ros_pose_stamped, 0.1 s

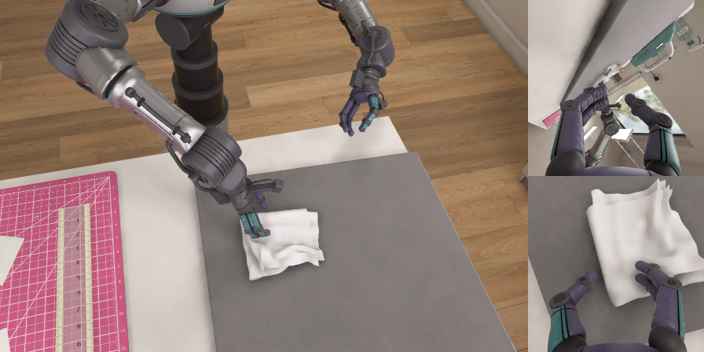R 411 -360 884, 37 20 -91, 49 -87 0, 40, tips 0 -26 96, 8 25 97, -8 25 97. L 466 -133 921, 23 -93 -29, 74 -3 67, 18, tips 0 15 96, 8 -14 97, -8 -14 97. Camera 583 -679 1510, -28 51 -82, 85 52 3
right_pose: {position: {x: 0.4106, y: -0.3597, z: 0.8838}, orientation: {x: -0.945, y: -0.246, z: -0.209, w: 0.053}}
right_gripper: {position: 0.0396}
right_thumb: {thumb_x: 0.0000, thumb_y: -0.0256, thumb_z: 0.0957}
right_index: {index_x: 0.0076, index_y: 0.0253, index_z: 0.0972}
right_middle: {middle_x: -0.0076, middle_y: 0.0253, middle_z: 0.0968}
left_pose: {position: {x: 0.4659, y: -0.1327, z: 0.9209}, orientation: {x: 0.699, y: 0.397, z: -0.159, w: 0.573}}
left_gripper: {position: 0.0179}
left_thumb: {thumb_x: 0.0000, thumb_y: 0.0150, thumb_z: 0.0960}
left_index: {index_x: 0.0076, index_y: -0.0142, index_z: 0.0970}
left_middle: {middle_x: -0.0076, middle_y: -0.0142, middle_z: 0.0970}

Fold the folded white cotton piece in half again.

right_pose: {position: {x: 0.4097, y: -0.3580, z: 0.8834}, orientation: {x: -0.945, y: -0.246, z: -0.209, w: 0.053}}
right_gripper: {position: 0.0398}
right_thumb: {thumb_x: 0.0000, thumb_y: -0.0254, thumb_z: 0.0957}
right_index: {index_x: 0.0076, index_y: 0.0255, index_z: 0.0972}
right_middle: {middle_x: -0.0076, middle_y: 0.0259, middle_z: 0.0967}
left_thumb: {thumb_x: 0.0000, thumb_y: 0.0145, thumb_z: 0.0966}
left_index: {index_x: 0.0076, index_y: -0.0139, index_z: 0.0971}
left_middle: {middle_x: -0.0076, middle_y: -0.0139, middle_z: 0.0971}
